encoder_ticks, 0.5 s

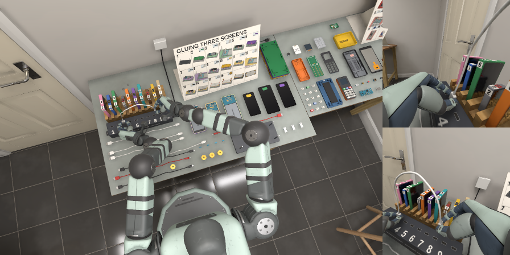R joints 113 15 49 85 13 4 1, 625 37 158, 0 64 -77, 100 0 0, 2, tips 13 29 105, 13 50 105, 6 37 55, -8 35 49. L joints 106 -15 20 83 72 19 124, 626 204 84, 86 5 -50, 3 -100 -6, 5, tips 14 -27 104, 14 -51 106, 6 -38 52, -8 -36 47. Torso joints 698. Base. Camera 219 14 1253, 25 -9 -96, -28 -96 2
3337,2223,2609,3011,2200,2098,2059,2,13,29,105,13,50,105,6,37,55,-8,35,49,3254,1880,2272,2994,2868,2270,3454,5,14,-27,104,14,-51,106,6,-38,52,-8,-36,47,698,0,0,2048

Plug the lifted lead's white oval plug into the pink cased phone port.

3336,2222,2609,3009,2200,2097,2059,0,14,34,103,13,45,103,6,37,55,-8,35,49,3254,1882,2273,2995,2865,2270,3455,0,15,-45,97,16,-32,98,6,-38,53,-8,-36,47,698,0,0,2048
